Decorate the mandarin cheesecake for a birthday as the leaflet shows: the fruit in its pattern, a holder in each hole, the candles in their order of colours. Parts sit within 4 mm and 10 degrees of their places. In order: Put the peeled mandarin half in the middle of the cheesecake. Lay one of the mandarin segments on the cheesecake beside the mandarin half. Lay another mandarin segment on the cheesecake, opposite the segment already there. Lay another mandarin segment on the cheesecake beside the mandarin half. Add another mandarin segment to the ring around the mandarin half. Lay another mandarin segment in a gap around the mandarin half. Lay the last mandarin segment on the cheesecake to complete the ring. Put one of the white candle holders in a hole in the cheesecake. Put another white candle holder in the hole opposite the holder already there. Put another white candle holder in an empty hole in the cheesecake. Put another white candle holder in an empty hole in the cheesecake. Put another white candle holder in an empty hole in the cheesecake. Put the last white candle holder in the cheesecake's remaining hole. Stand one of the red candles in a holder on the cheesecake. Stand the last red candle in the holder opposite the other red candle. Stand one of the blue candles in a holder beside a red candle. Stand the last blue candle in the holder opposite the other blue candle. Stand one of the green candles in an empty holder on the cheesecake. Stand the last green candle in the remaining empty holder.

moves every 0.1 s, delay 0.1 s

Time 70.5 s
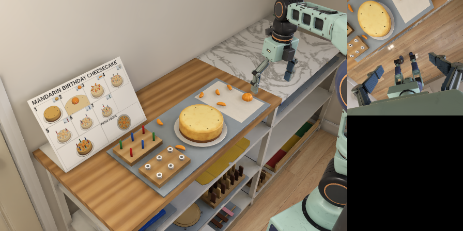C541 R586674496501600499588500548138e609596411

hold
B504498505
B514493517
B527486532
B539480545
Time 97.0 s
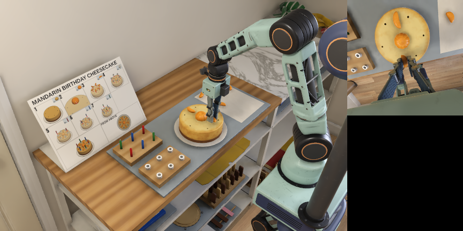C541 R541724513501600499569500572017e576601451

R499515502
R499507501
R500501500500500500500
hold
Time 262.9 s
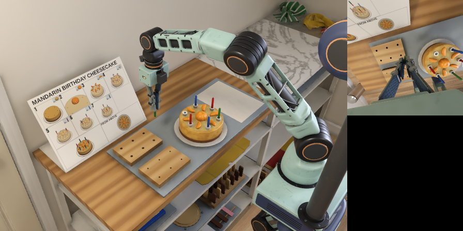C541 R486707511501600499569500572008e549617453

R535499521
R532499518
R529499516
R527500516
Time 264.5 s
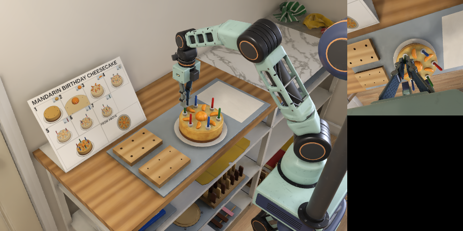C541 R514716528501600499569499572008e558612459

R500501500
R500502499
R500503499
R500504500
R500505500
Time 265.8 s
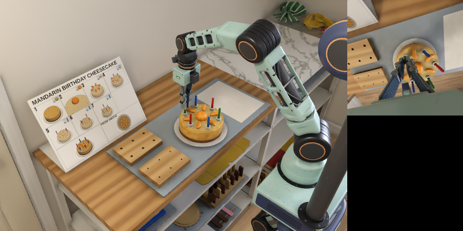C541 R514719527501600499569499572008e557613460

R500504499
R500505499
R500506499
hold
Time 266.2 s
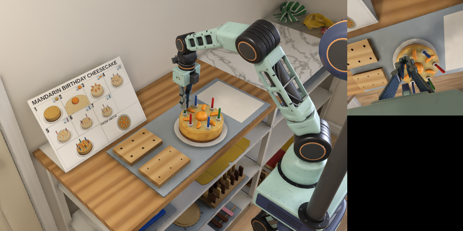C541 R514720527501600500569499572008e557613460

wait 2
R500504499
R501502499499500500515
R501501499
hold
R500500500
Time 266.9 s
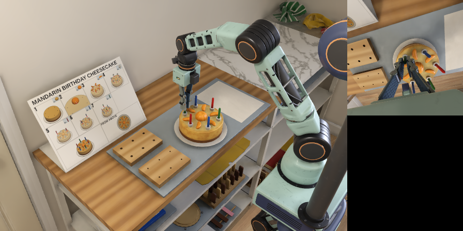C541 R514720527501600499569500572016e557613460

hold
hold
hold
R500494500
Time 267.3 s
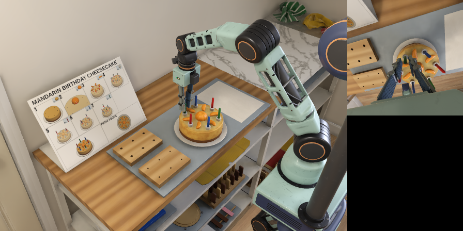C541 R514720527501600499569500572023e557613460

R499487501
R499478501
R500471500500500500540
R503461499500500500540
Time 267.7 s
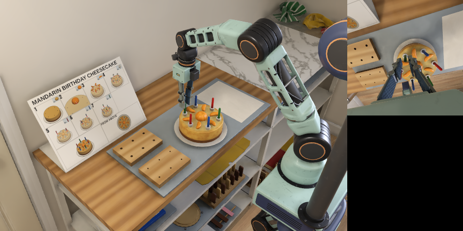C541 R514715528501600499569500572023e559612460

R505454499500500500540
R510455499500500500540
R515461499500500499540
R516468499500500499540e514492494
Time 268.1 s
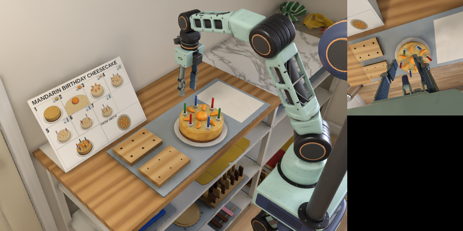C541 R516699527501600499569500572054e566607457

R515474499499500500540e511494495
R510482499499500500540
R507487500500500499535
R504494500500500499500
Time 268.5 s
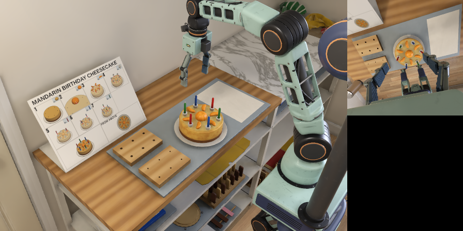C541 R523685527501600499569500572118e572604455

hold
hold
hold
hold
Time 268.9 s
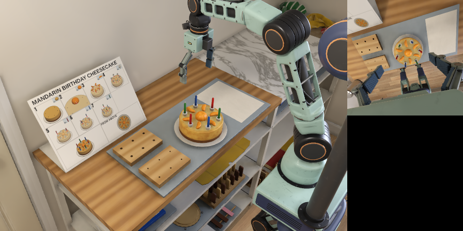C541 R524683527501600499569500572138e573603454

hold
hold
hold
hold
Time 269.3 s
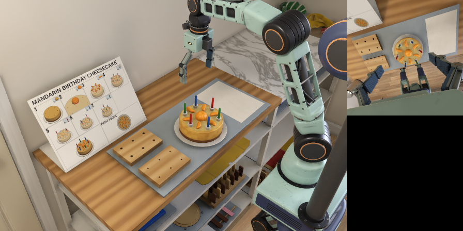C541 R524683527501600499569500572138e573603454

hold
hold
hold
hold
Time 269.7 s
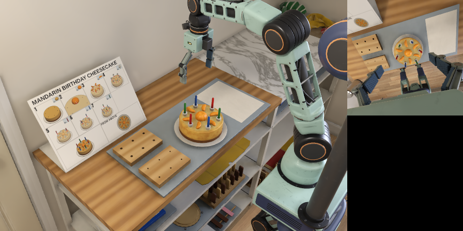C541 R523683527501600499569500572138e573603454

done
